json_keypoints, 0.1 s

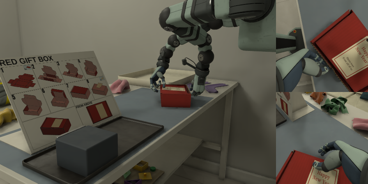R 529 17 852, -64 29 -71, 75 43 -50, 30, tips 13 18 104, 20 61 105, 5 61 106, -8 34 56. L 397 -67 840, 66 -49 -58, 41 -41 81, 3, tips 12 -29 104, 13 -51 105, 5 -37 62, -8 -34 56. Base. Camera -219 1002 1123, 66 -72 -23, -74 -67 1
{"right": {"points": [605.6, -17.7, 937.3, 510.2, 6.5, 864.2, 548.3, 28.0, 839.0], "thumb": [12.7, 17.7, 104.4], "index": [20.0, 60.7, 105.3], "middle": [5.3, 60.8, 105.6], "ring": [-8.2, 33.7, 55.5]}, "left": {"points": [318.4, -8.7, 908.6, 401.9, -71.7, 848.8, 392.7, -62.5, 830.4], "thumb": [12.3, -28.6, 104.1], "index": [13.0, -50.7, 105.4], "middle": [5.0, -36.7, 62.4], "ring": [-8.1, -34.1, 55.7]}, "base": [0.0, 0.0, 0.000]}

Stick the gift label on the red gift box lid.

{"right": {"points": [607.7, -14.2, 930.4, 507.6, 5.8, 862.5, 543.7, 25.6, 833.8], "thumb": [12.9, 17.7, 104.4], "index": [20.0, 60.1, 105.3], "ring": [-8.3, 33.8, 54.9]}, "left": {"points": [321.3, -6.8, 909.0, 404.9, -69.8, 849.3, 395.5, -60.4, 830.5], "thumb": [12.5, -28.6, 104.0], "index": [12.6, -51.0, 105.4], "middle": [4.9, -36.7, 62.6], "ring": [-8.1, -34.1, 55.8]}, "base": [0.0, -0.1, 0.000]}
